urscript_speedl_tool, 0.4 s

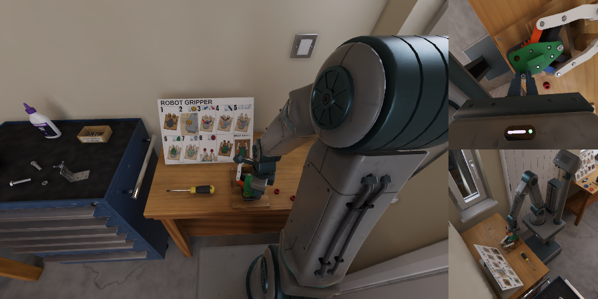R 125 600 351, 1 100 0, 33 0 94, 9. Base. Camera 683, 0 73 68, 100 0 0

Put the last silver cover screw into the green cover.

speedl(in_tool([0.001, 0.002, 0.001, 0.00, 0.00, 2.25]), a=5)
rq_move(255)
set_base([0.000, 0.000, 0.000])
